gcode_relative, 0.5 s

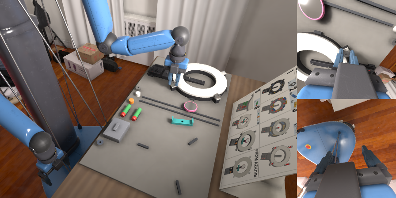R 136 -214 553, 0 0 -100, 0 -100 0, 94. L 432 298 816, 0 0 -100, -99 -17 0, 22. Base. Camera 658 -408 1393, -32 65 -69, 88 47 3

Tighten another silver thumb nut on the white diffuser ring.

T2 G91 G1 X0.2 Y0.2 Z0.0 A-0.1 B0.1 C-14.3 S0.0
